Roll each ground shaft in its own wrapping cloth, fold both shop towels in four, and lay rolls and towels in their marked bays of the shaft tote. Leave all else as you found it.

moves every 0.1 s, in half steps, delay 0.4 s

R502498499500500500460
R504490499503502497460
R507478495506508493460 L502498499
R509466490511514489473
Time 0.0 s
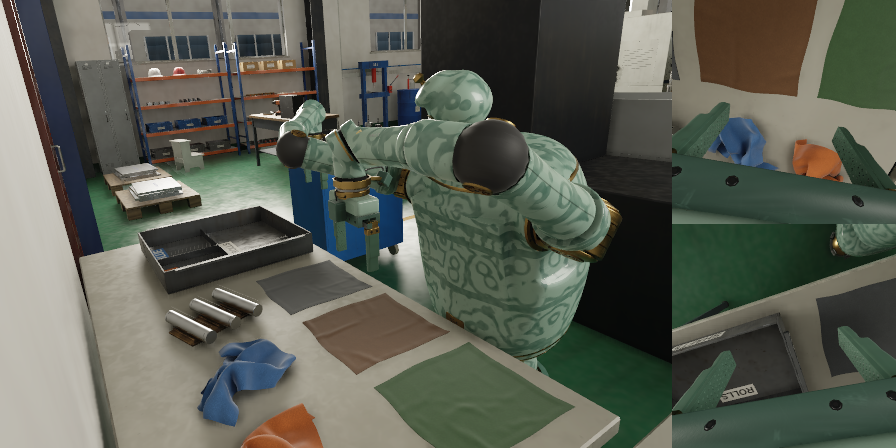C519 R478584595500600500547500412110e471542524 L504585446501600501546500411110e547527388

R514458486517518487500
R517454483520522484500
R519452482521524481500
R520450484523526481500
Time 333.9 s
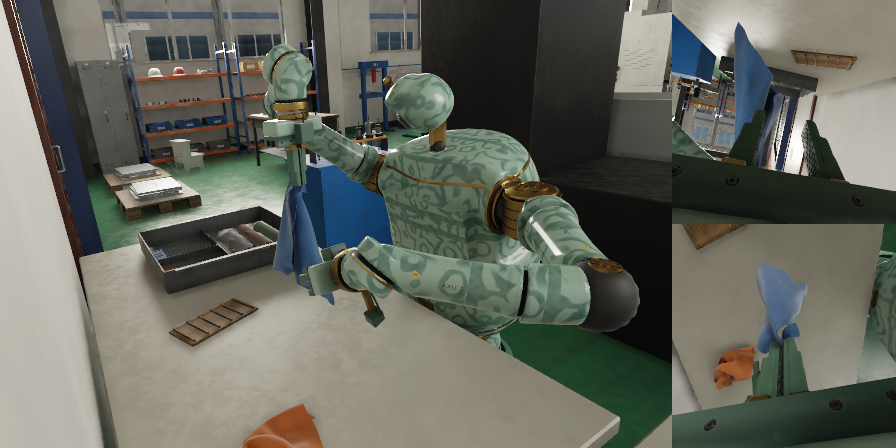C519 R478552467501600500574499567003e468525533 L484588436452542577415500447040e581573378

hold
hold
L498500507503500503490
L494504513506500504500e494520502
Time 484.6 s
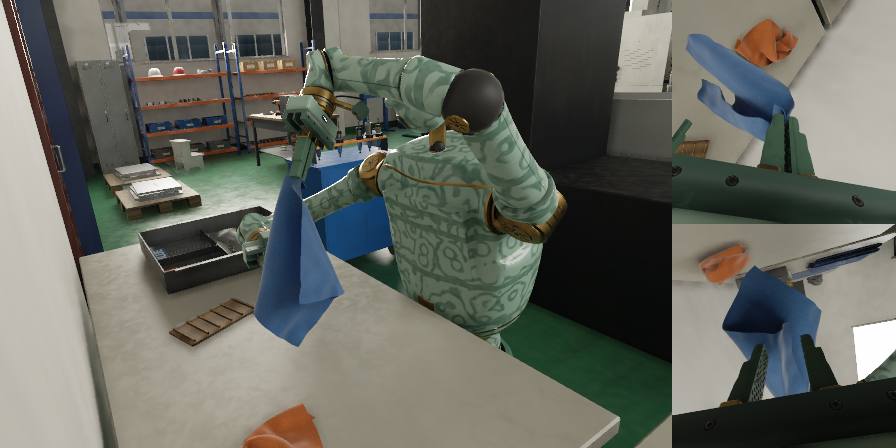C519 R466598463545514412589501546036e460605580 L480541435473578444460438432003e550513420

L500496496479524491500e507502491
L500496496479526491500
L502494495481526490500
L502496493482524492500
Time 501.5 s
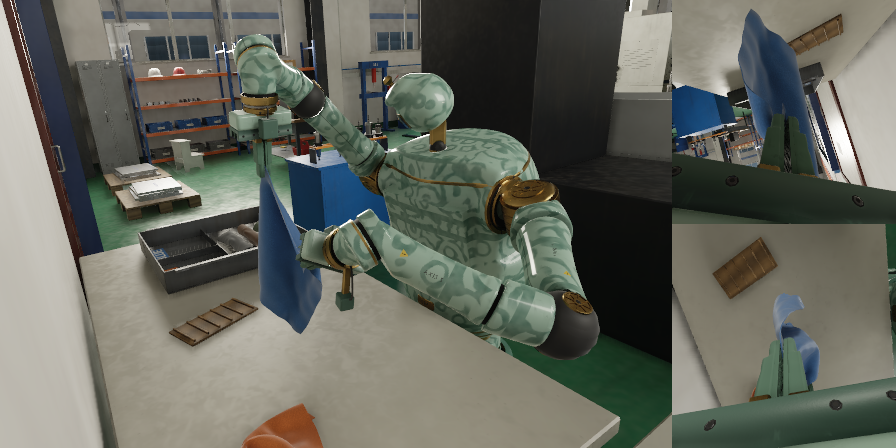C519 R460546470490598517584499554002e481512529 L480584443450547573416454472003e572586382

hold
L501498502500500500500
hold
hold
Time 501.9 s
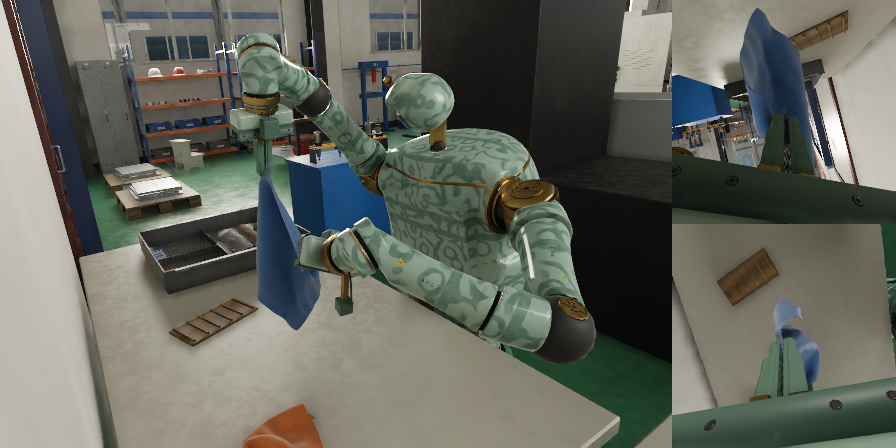C519 R460546470488597520584499554002e484512527 L479585444450544574416457468003e572588382

hold
hold
L502504499497500499535
hold
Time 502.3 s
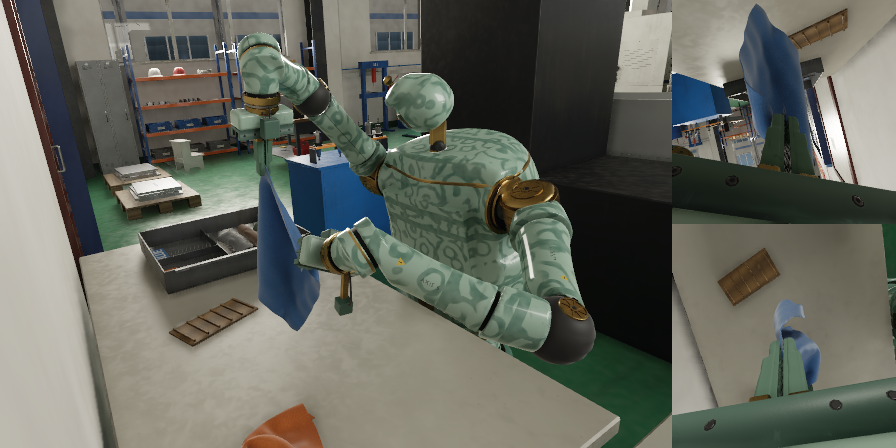C519 R460545470487597520584500554002e484512527 L479585444449543575416457468003e572588382

hold
hold
L502500499502500499500
R501500502503500501500 L505504496506500498500
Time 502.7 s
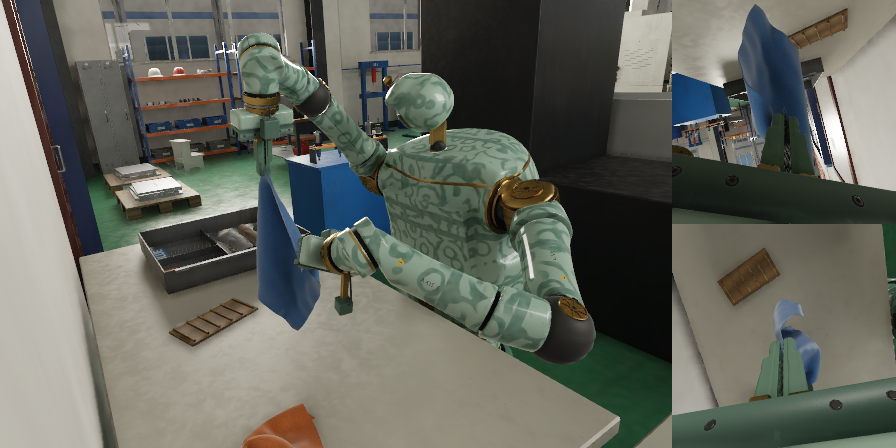C519 R460545470487597520584500554002e484512527 L479585444449543575416457468005e572588382

R501498502506500504500 L508510493507500497500
R502496499508500505500 L509512490511498496500
R502494499508500505500 L510512488516498496500
R501494502509500507500 L512512487519498495500
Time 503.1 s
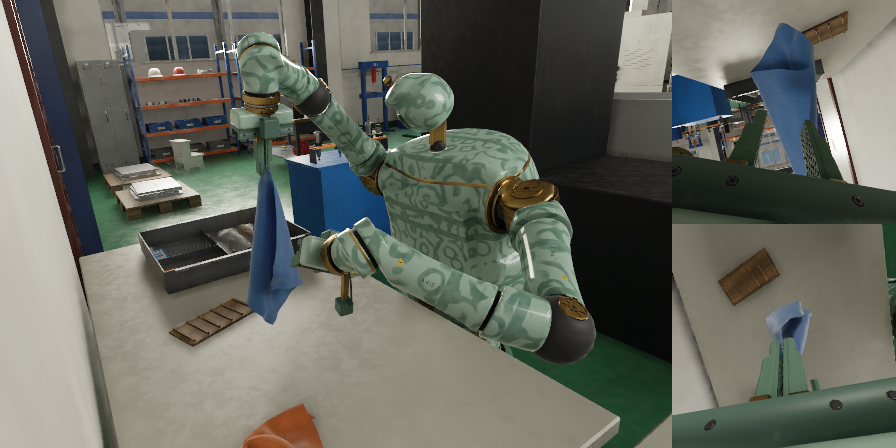C519 R460545470487597520584500554002e484511527 L479585444450544574416457468038e572588382

R501494502509500507500 L511514485519498495500
R503496501509500507500 L511514485519498495500
R501496502511500506500 L513512484519496495500
R501494502511500506500 L513512484521496494500
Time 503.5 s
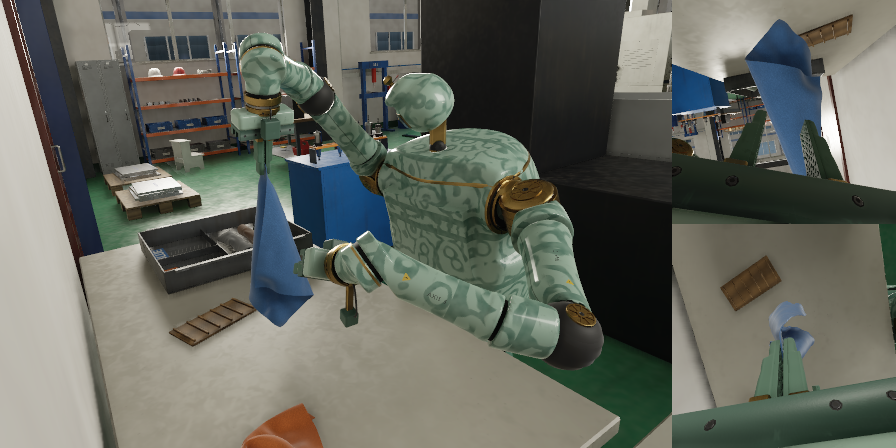C519 R460545470485596525584499554002e487511524 L481588442450539577415462464038e575591382

R503492501509500507500 L511514485521498494500
R503494501509500507500 L512514487519498495500
R501496502511500506500 L512512487519498493500
R501494502511500506500 L511512485519498495500e518524508
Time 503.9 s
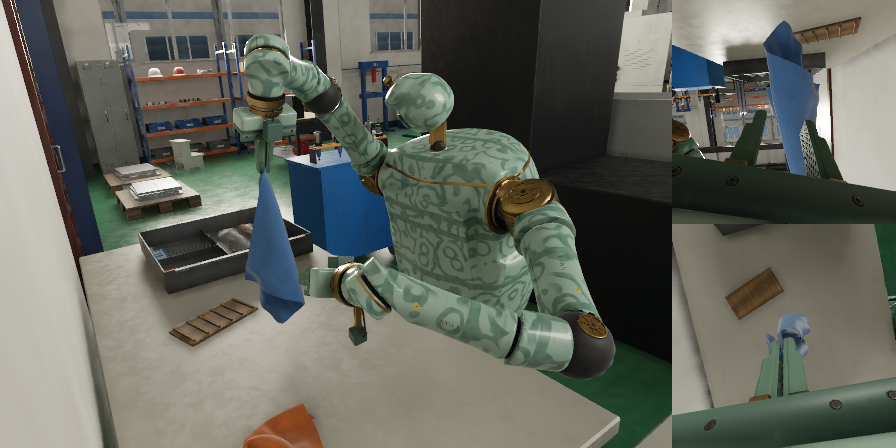C519 R459544471480593532584500554002e491511520 L483591438450530581414472457038e580595383

R501494502511500506500 L511512483519498495500e517534515
R501494502509500507500 L511514485519496495500e515540518
R501494502509500507500 L511512485519496495500e515536518
R501496502509500507500 L510510488517498494500e512530515
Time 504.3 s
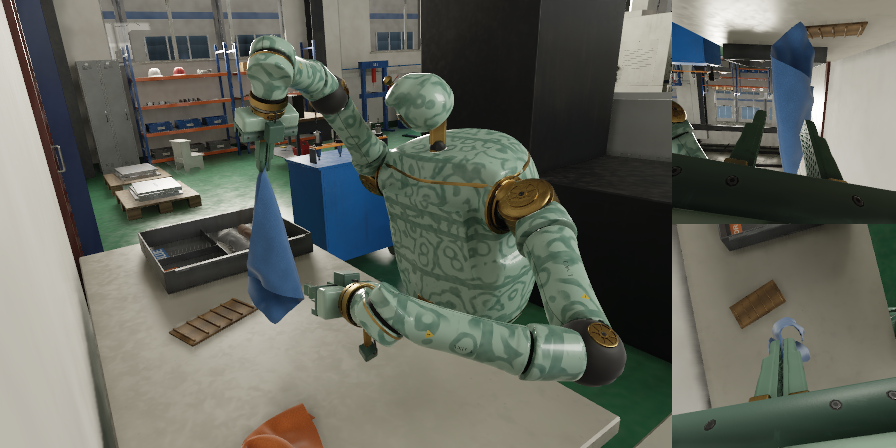C519 R459543471476589539584500554002e495511516 L486594435449520584414483452038e584599384

R503496501507500506500 L507506491513498495500e507522512
R501496502505500502500 L506506493510500498500e504518511
R501496502503500501500 L503504497506500500500e503512507
Le501506504
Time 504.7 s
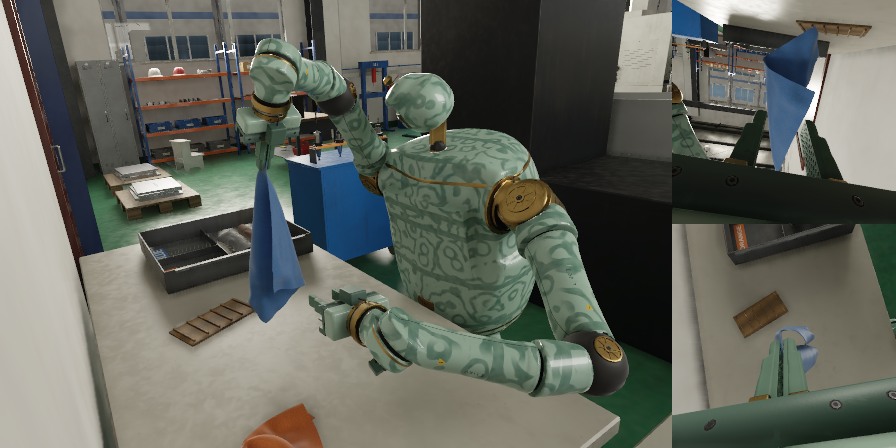C519 R459542471472585545584500554002e499512512 L488597431448510585415493448038e588606387

R501500502
hold
hold
hold
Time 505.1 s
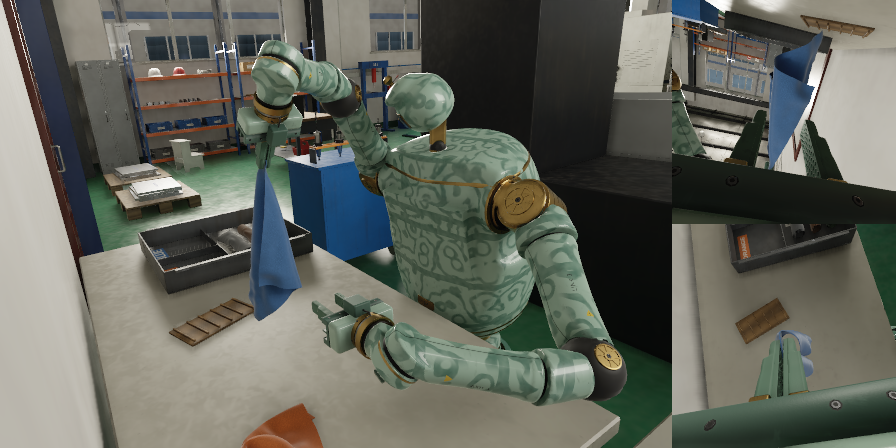C519 R460541471470582548585500553002e502512510 L489598429447505585415499447038e589610389

L502498499
hold
hold
hold
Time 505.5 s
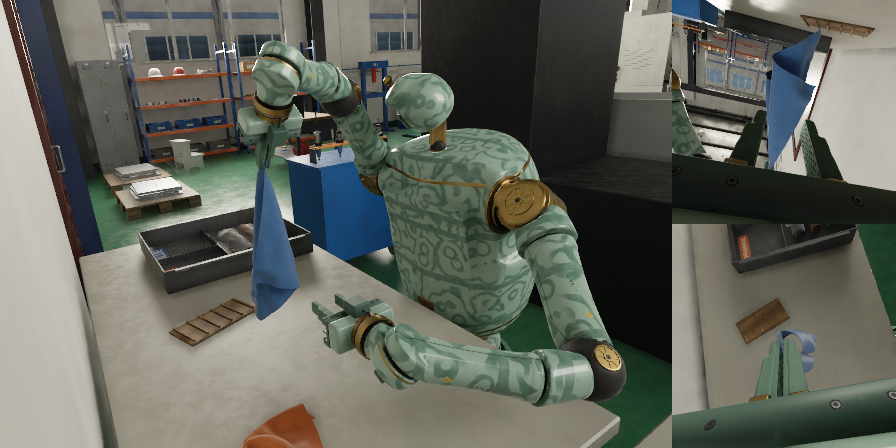C519 R459541471470582548584500553002e501512511 L489598430447505585415499447038e589610389

hold
hold
hold
hold
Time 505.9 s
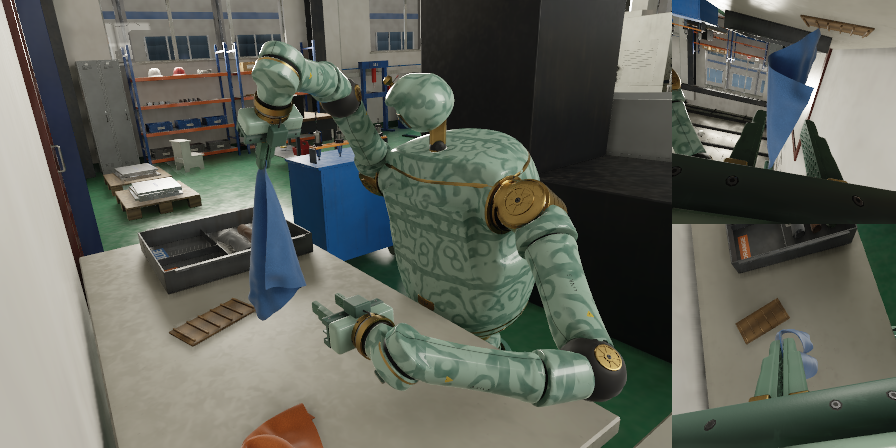C519 R459541471470582548584500553002e501512511 L489598429447505585415499447038e589610389

hold
hold
hold
hold
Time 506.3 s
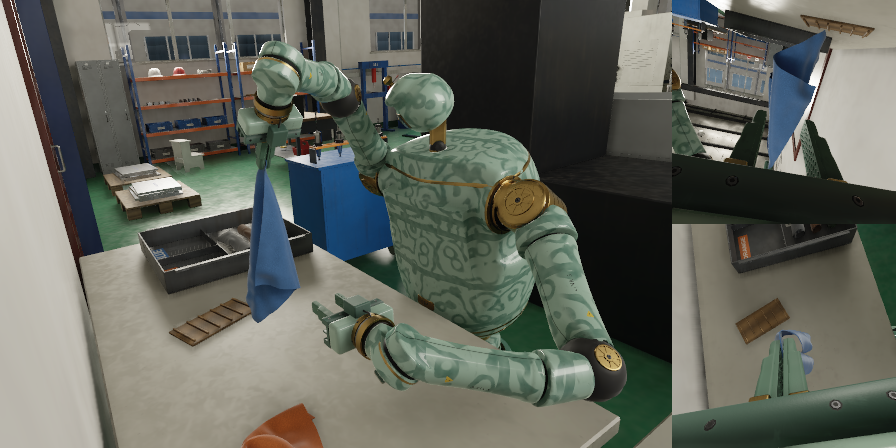C519 R459541471470582548585500553002e501512511 L489598429447505585415499447038e589610389

hold
hold
hold
hold
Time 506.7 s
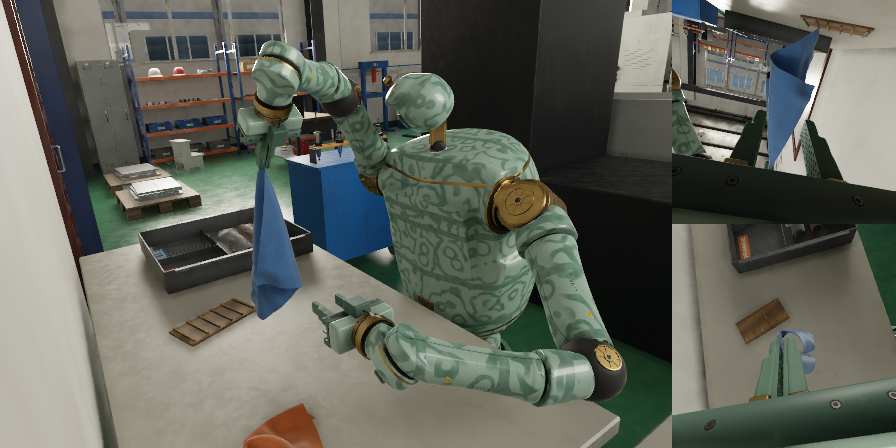C519 R459541471470582548585500553002e501512511 L489598429447505585415499447038e589610389

hold
hold
hold
hold
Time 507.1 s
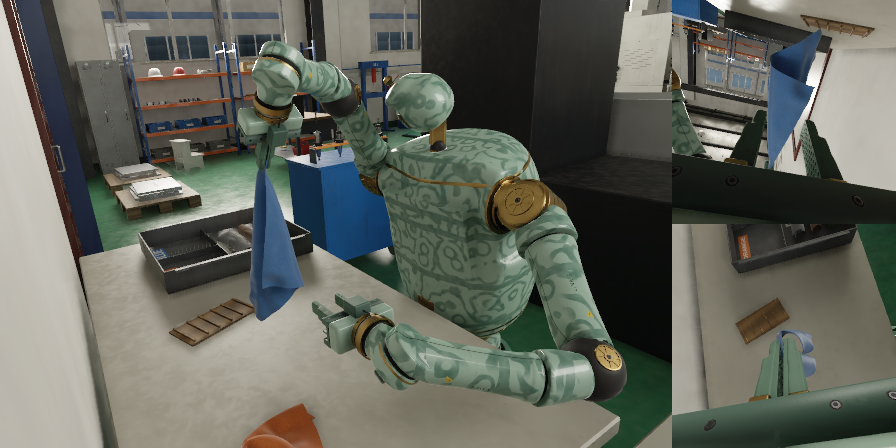C519 R459541471470582548584500553002e501512511 L489598429447505585415499447038e589610389

hold
hold
hold
hold
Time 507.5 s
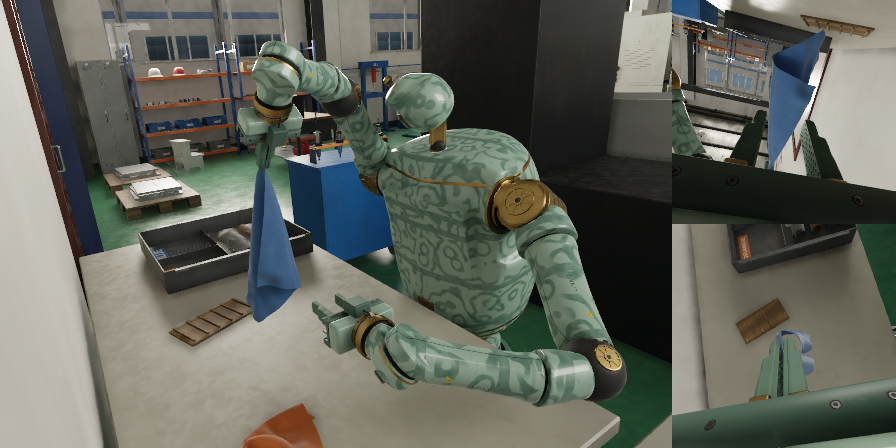C519 R459541471470582548584500553002e501512511 L489598429447505585415499447038e589610389

hold
hold
hold
hold
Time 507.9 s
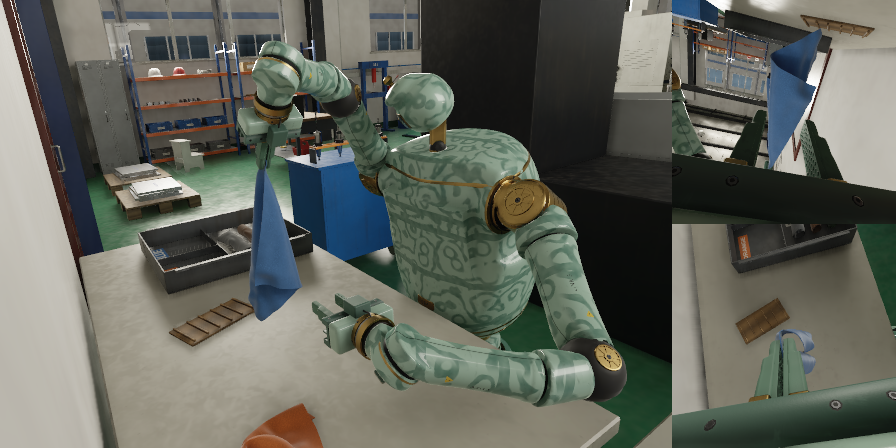C519 R459541471470582548584500553002e501512511 L489598429447505585415499447038e589610389

hold
hold
hold
hold
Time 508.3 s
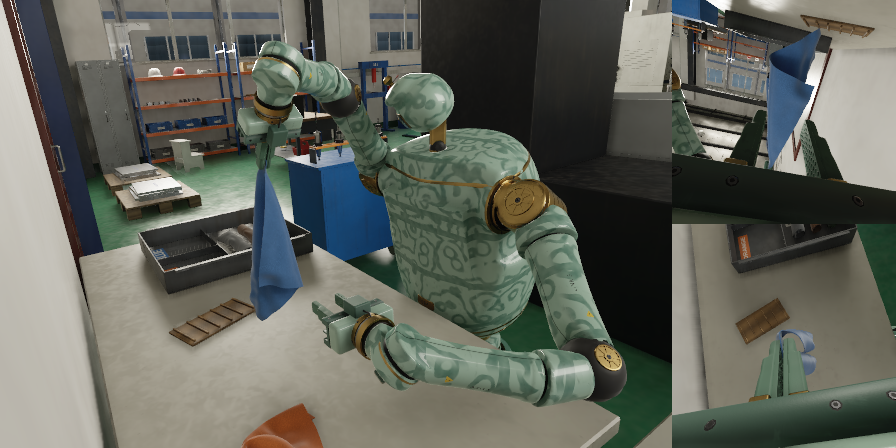C519 R459541471470582548584500553002e501512511 L489598429447505585415499447038e589610389

hold
hold
hold
hold
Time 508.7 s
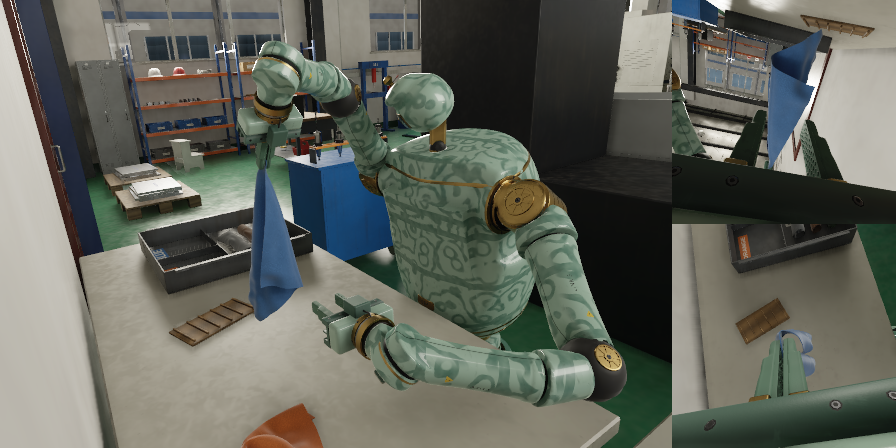C519 R459541471470582548584500553002e501512511 L489598429447505585415499447038e589610389

hold
hold
hold
hold
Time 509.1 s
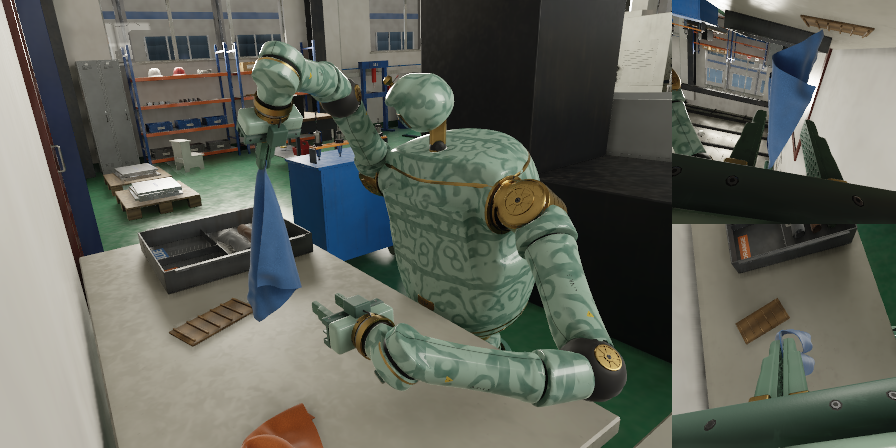C519 R459541471470582548584500553002e501512511 L489598429447505585415499447038e589610389

hold
hold
hold
hold
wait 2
